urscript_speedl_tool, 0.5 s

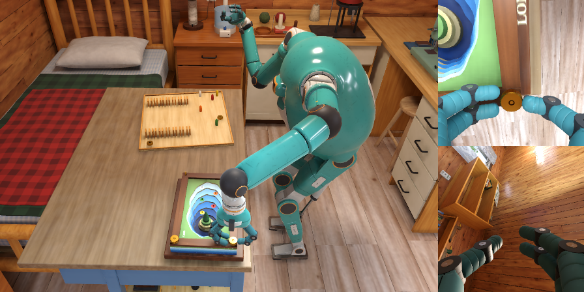R 45 576 1741, -42 -56 -72, 87 -47 -15, 20, tips 0 -20 145, 12 18 147, -12 18 147. L 43 861 645, 1 100 0, 98 -1 -17, 24, tips 0 21 129, 12 -20 130, -12 -21 131. Base. Camera 1765, 0 62 78, 100 0 0

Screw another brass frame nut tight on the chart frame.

speedl(in_tool([0.000, 0.000, 0.000, 0.00, 0.00, 0.00]), a=5) # right
rq_move(213) # right
set_thumb([0.000, 0.000, 0.000]) # right
set_index([0.000, 0.000, 0.000]) # right
set_middle([0.000, 0.000, 0.000]) # right
speedl(in_tool([0.001, -0.001, 0.000, 0.00, 0.01, -0.64]), a=5) # left
rq_move(219) # left
set_thumb([0.000, 0.007, 0.001]) # left
set_index([0.000, 0.013, 0.000]) # left
set_middle([0.000, 0.011, 0.000]) # left
set_base([0.000, 0.000, 0.000])
